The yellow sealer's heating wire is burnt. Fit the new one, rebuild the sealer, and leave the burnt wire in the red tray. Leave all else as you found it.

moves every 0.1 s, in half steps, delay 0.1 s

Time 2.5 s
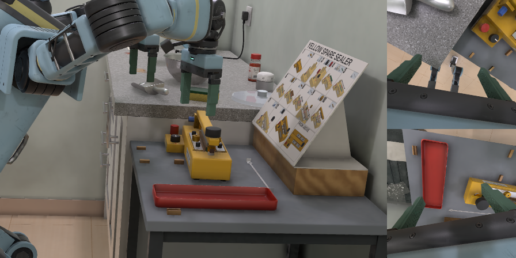C515 R509587613501600500451500587110e467535548 L469592715501600500550500413110e420559770

hold
B502499495
B508497483
B517494468
B524490453
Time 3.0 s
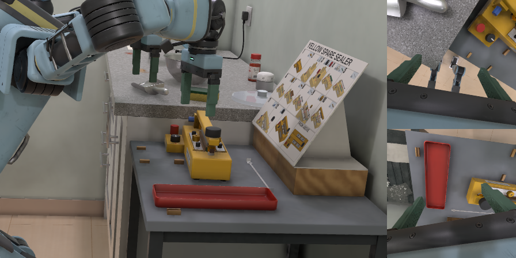C515 R510587607501600500455501589110e465535544 L475591711501600500546500411110e430559768

B530487441
B533485434
B534485432
B533486434
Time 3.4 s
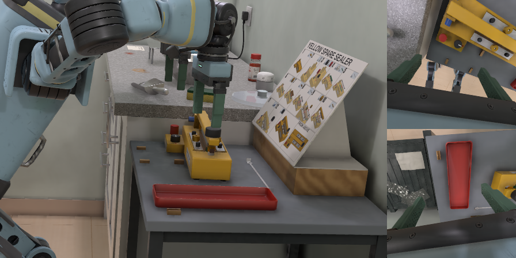C515 R514587586501600500470500596110e460535533 L497592694500600500530500405110e457559760

B530487439
B525489449
B519492462
B511496478
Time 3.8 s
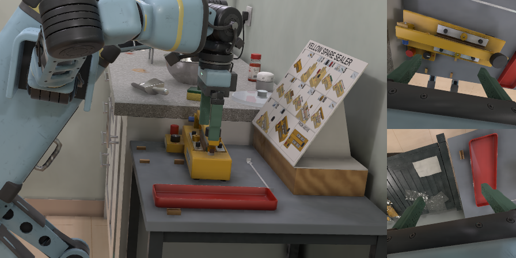C515 R514587562501600500488500599110e450535518 L518592671500600500512500401110e494559741

hold
hold
hold
hold
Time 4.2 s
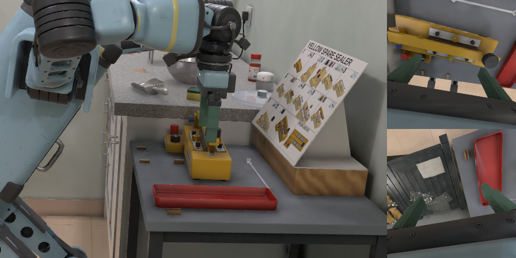C515 R513587560501600500490500599110e449535518 L518592670501600500511500401110e496559740

hold
hold
hold
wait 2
R503502500500498497500
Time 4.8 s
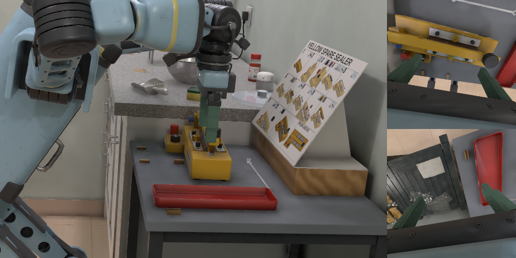C515 R513587560501600500490500599110e449535518 L518592670500600500511500401110e496559740

R507502499502496496500
R510504500504492492500e495504497
R514506499504490489500e491506495
R517506499504488486500e489508493
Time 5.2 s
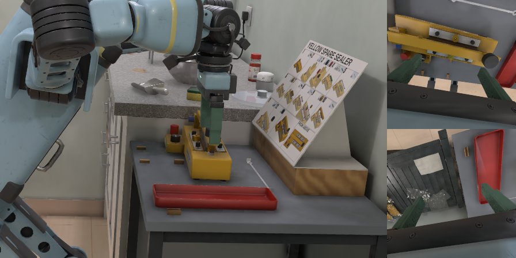C515 R515588560505600502485499599110e448536517 L519592670500600500511500401110e496559740

R521508501505484483500e489510493
R525508503504482479500e488514492
R529508504504480476500e487518490
R532504505504476473500e483518488
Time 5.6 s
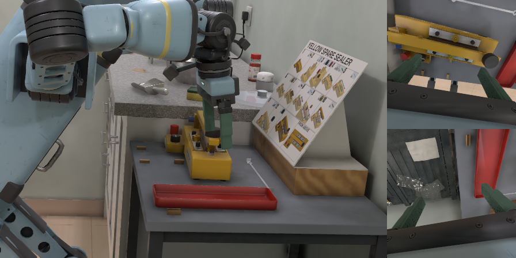C515 R520589561518598506473499596110e446538515 L519592670500600500511500401110e496559740

R535504508504472471500e483520488
R537502511503470466500e484526487
R538498515501466463500e484528487
R539492520498464460500e484528487
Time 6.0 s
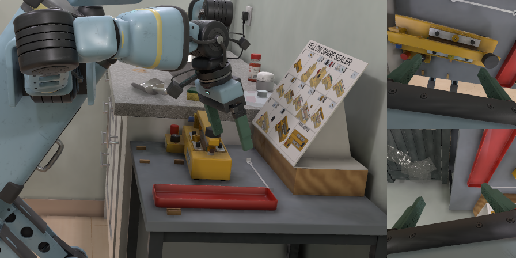C515 R528590563538591516453504588110e443543513 L519592670500600500511500401110e496559740

R540488527499462457500e487532487
R539484532498460453500e491534489
R539478538494458448500e490536488
R535468546493456444500e494538489
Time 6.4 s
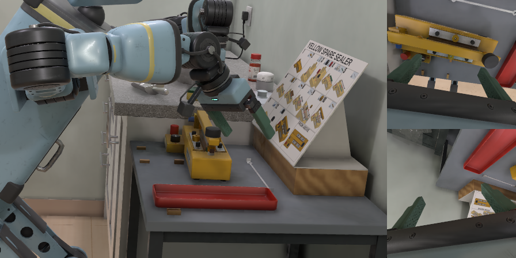C515 R537587569560575529434525571110e440549510 L519592670500600500511500401110e496559740

R532458552492458439500
R527448555492460437500
R522438559491460432500e506546492
R515426560493464428500e511548494
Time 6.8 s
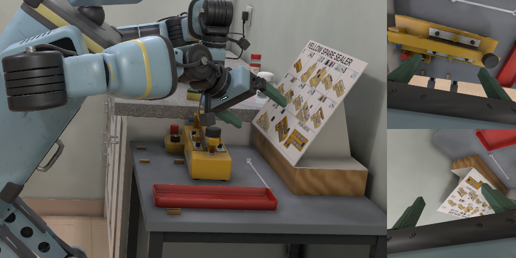C515 R543577581576545548435560546110e440558508 L519592670500600500511500401110e496559740

R506414562497466423500e519548498
R498404564497468420500
R488400561500470418500
R475402559504472422500
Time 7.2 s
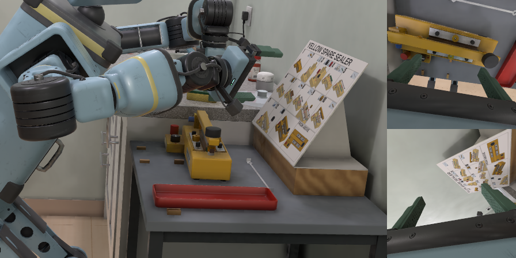C515 R542555596573495569477592531110e446571508 L519592670501600500511500401110e496559740

R465408555503472428500
R456420554503470431500
R446434557500468433500
R440454559496468438500
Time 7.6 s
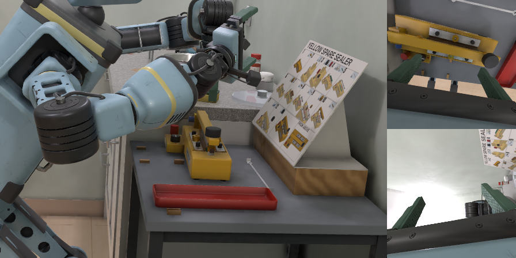C515 R532537608543461582520592533110e456579511 L518592670500600500511500401110e496559740

R433468560490466441500
R427486562486462442500
R427504562483462444500
R427522562477462446500
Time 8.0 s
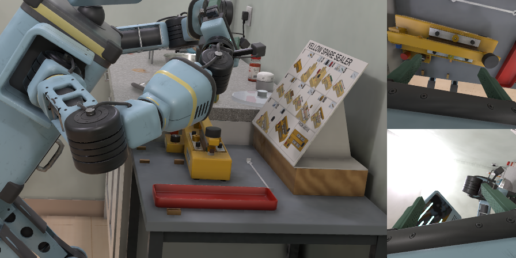C515 R518533619506458590547581535110e465582515 L518592670501600500511500401110e496559740

R430538560473464447500
R436552555470464450500
R445566547464466452500e551478531
R456574538459468453500e546468532
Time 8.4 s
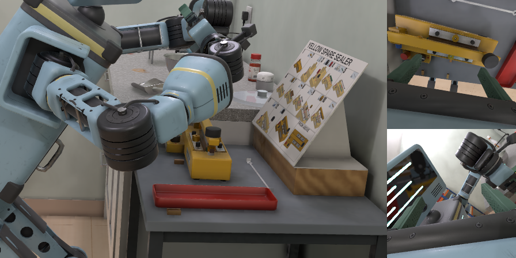C515 R502545633465487593568564535110e480580523 L519592670500600500511500401110e496559740

R466580531456470456500e546470535
R481584524455474457500
R493584513453478458500
R502578506452480459500
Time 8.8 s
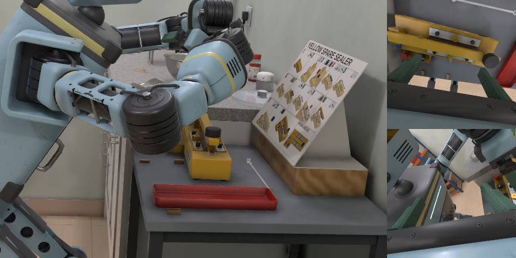C515 R498563638450531581581550531110e490574531 L519592670500600500511500401110e496559740

R513574497451484462500
R524568491453486464500
R531560485453488464500
R535550479455492467500
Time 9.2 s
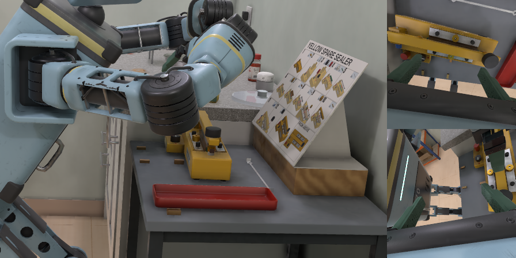C515 R501576637455565561589537526110e495569537 L519592670500600500511500401110e496559740

R539540476456496468500
R541530474458498470500
R541520474462500472500
R541512474466500474500
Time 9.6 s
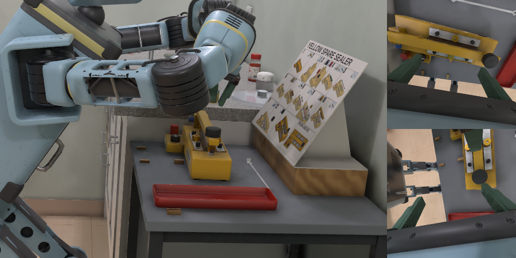C515 R511585631474591532596521518110e499559545 L519592670500600500511500401110e496559740

R538508474467502475500
R535504477470502478500
R532498479475502482500
R526496481479502484500
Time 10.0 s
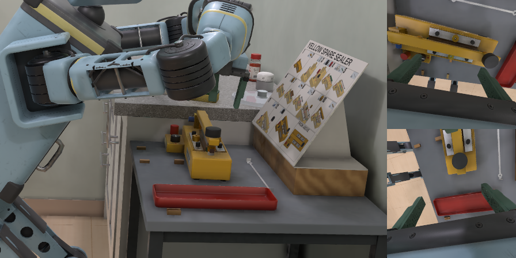C515 R519586626491599511599508514110e501553550 L519592670500600500511500401110e496559740

R521494485483504485500
R517494489487502490500
R511496491489502493500
R508498494
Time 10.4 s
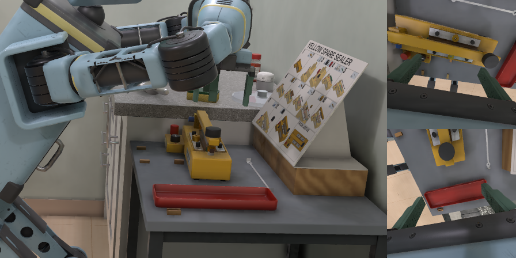C515 R523585623499600501599501511110e501550552 L519592670500600500511500401110e496559740

R503500497499500498500
hold
R500500500
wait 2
L500496500
L500490500500498500460e495482504
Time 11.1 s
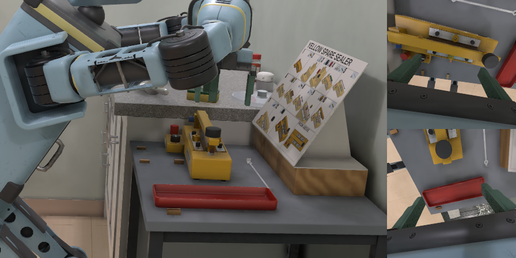C515 R524585623500600500599500511110e501550552 L519592670500600500511500401110e496559740

L496486511500472500460e482448520
L493484526500434500460e471430534
L490494539500408500460e470450542
L488510546500398500460e474478547
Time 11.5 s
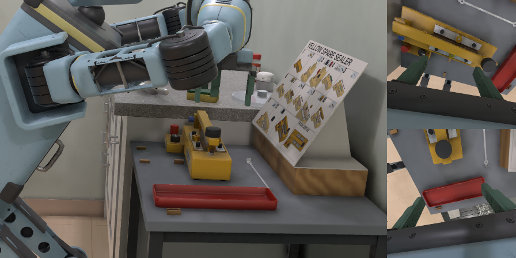C515 R524584623500600500599500511110e501550552 L517589674501600500542500409074e491548746

R500496500 L486522550500394500463e476496550
R500490500500500500460e496484501 L486522550500392500500e475496549
R499486514499500498460e500478513 L487524547500394500500e474498547
R496486537499500498460e510482531 L487524547500394500500e473496546
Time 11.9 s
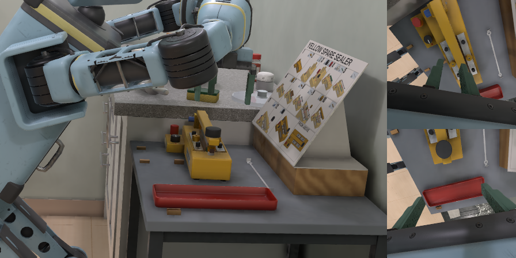C515 R523583623500600500599500511097e501548553 L514593684501600500595499467030e485547756

R496506568500500500460e523492554 L487524547500394500500e470496545
R493532596500500500470e532500574 L488524549500392500500e470498542
R490552611e536508592 L488526549500392500500e469500541
R488556618e532514600 L487524547500394500500e469500538
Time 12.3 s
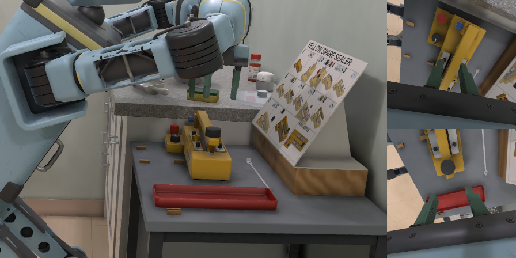C515 R522585637500600500599500511047e505547564 L511598693501600500593499537030e480546763

R488558621e526518605 L487526547500394500500e468502539
R488558618 L488528546500394500500e469504535
R492556594 L489532540500396500500e473506530
R493552565 L492534532500402500500e479510525
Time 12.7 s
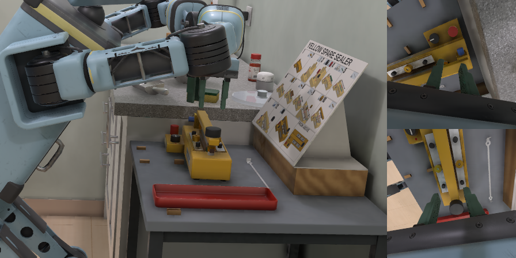C515 R519599665500600499599500511046e511552591 L508605704501600500529500596030e472547773

R497538534 L495528519500434500500e489506512
R500522513 L498518507500472500500e497506505
R501510502 Le502502499
L499502498
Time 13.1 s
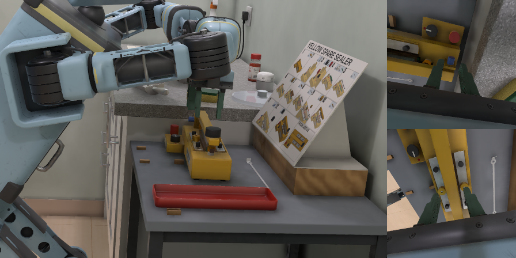C515 R518606672500600500599500511046e511554596 L507610708500600500489500599030e470548775

hold
L500502500
hold
R501508494500502500500 L503508500
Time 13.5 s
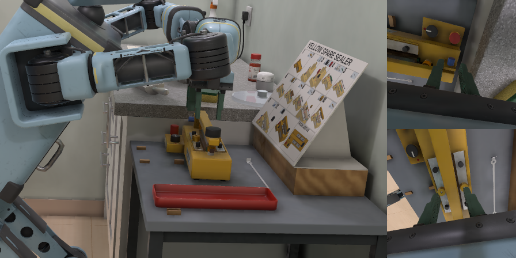C515 R518606672500600500599500511046e511554595 L507610708500600500490500599030e470548775

R501520486502504499500 L503518500
R503526487 L500526500
R502526493 L500532500
R499522498 L500530500
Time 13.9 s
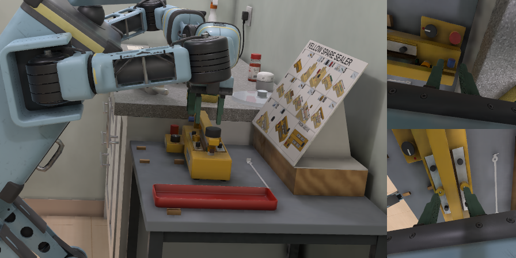C515 R519610670500600501600499509046e512557593 L507615708500600500490500599030e471551775

R498518501 L500526500
R500512500 L500518500
R500506500500500500460 L500510500500500500470
R500502500500500500460 L500504500
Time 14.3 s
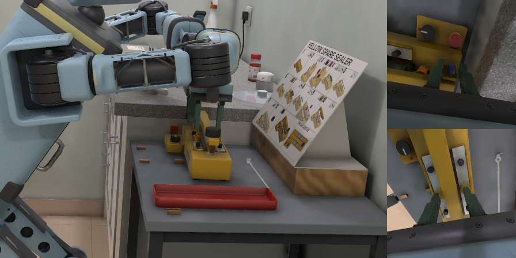C515 R519614670500600500600500509046e512558593 L507620708500600500490500599030e472553775

R500502500500500500460 L500502500
R500502500500500500471
hold
hold
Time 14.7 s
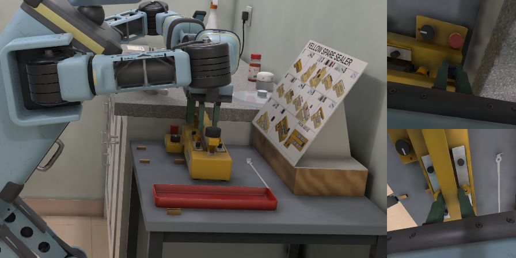C515 R519614670500600500600500509025e512559593 L507620708500600500490500599014e472553775

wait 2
L497500500
L494500499
L486500499
L477500498
L476500499
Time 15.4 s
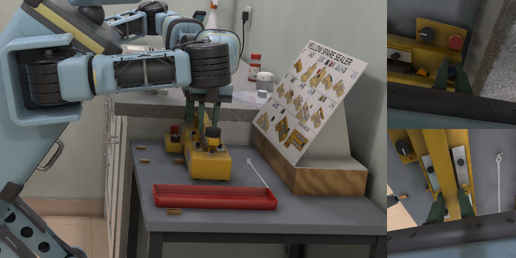C515 R519614670500600500600500509025e512559593 L505620708501600500490500599014e471553776

L479500499
L480500498
L482502500
L484502500
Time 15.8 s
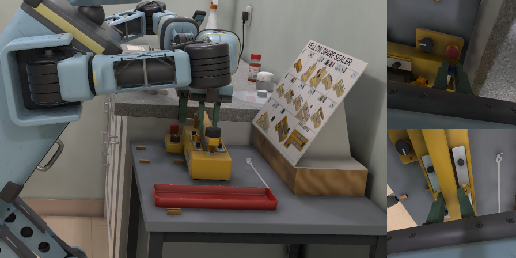C515 R519614670500600500600500509025e512559593 L500620707501600500490500599014e470553777

L486500499
L489500499
L493500501
hold
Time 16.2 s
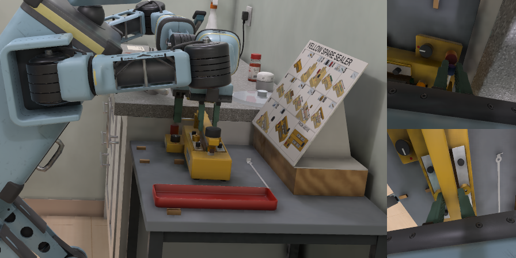C515 R519614670500600500600500509025e512559593 L497620707500600500490500599014e469553778

hold
L500500500
Le499492498
hold
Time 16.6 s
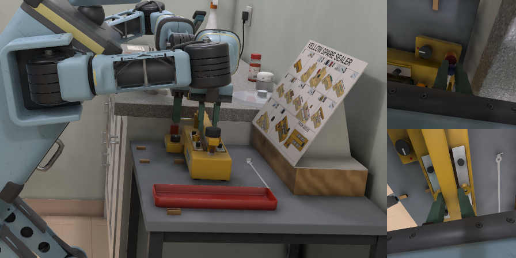C515 R519614670500600500600500509025e512559593 L497620707500600500490500599014e469553778

hold
R500496500
R500490500
R501476502
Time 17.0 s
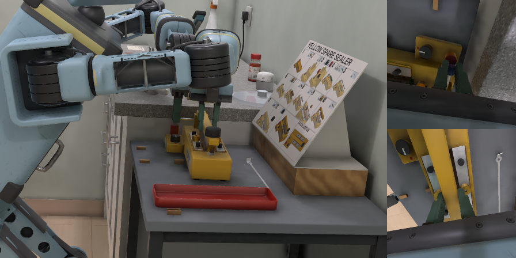C515 R519613670500600500600500509025e512558593 L497620707500600500490500599014e469552777

R501466502
R500452500
R499442496500502500500
R501436479500514500500
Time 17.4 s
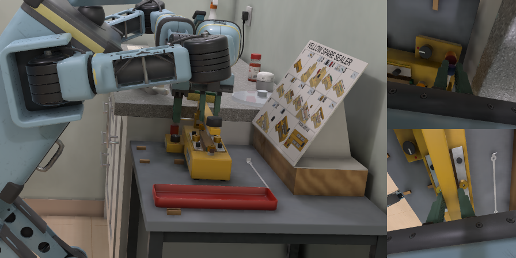C515 R519604669500600500600500509025e511554593 L497620707500600500490500599014e469552777

R502438455500530500500
R503456418502546499500
R506478387502558499500e479478386
R512492372502566499500
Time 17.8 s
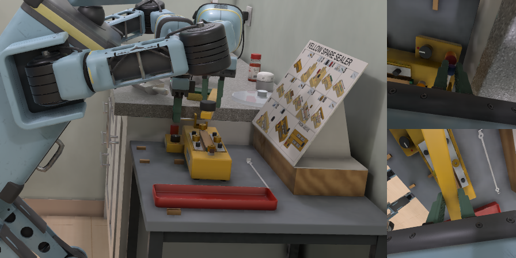C515 R520595653501600501597499477025e509548576 L497620707500600499490501599014e469552777

R518494370500568500500
R526498373500568500500
R538498376500570497500
R552498380500572497500
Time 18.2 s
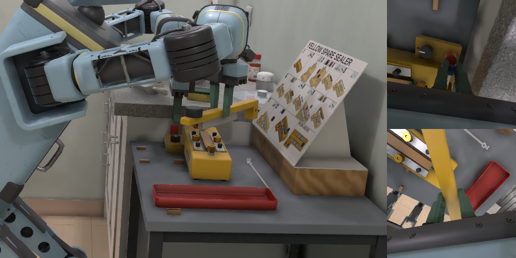C515 R524594629503600501577499436025e503548557 L497620707500600500490500599014e469552777

R564496386502572499500e459504433
R578498396502572499500
R586496407502566499500
R597498413502548499500
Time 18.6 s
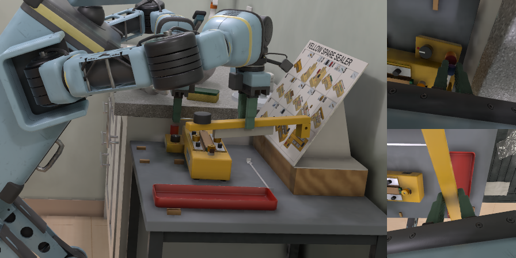C515 R540593605504600502532500405025e495550542 L497620707500600500490500599014e469552777

R603500421500528497500
R604510431
R594526441499502498500
R568560460
